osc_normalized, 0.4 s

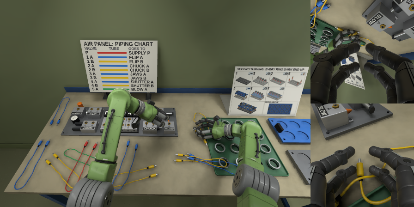R 613 -242 28, 42 76 -50, 87 -48 0, 21, tips 19 -19 147, 18 18 147, -18 19 147, -18 -19 147. L 561 -38 182, 24 -65 -72, 84 51 -18, 8, tips 18 12 147, 18 -12 147, -18 -12 146, -18 11 146. Base. Head 0 46. Camera 115 -1 742, 70 0 -72, 0 -100 0

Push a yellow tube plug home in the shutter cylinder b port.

[-0.013, -0.006, -0.004, 0.000, 0.000, 0.000, 0.86, 0.000, 0.037, -0.009, 0.000, -0.037, -0.012, 0.000, -0.033, -0.010, 0.000, 0.036, -0.011, -0.002, 0.001, 0.001, 0.000, 0.000, 0.000, 0.88, 0.000, 0.000, 0.000, 0.000, 0.000, 0.000, 0.000, 0.000, 0.000, 0.000, 0.000, 0.000, 0.000, 0.000, 0.000, 0.000, 0.000]
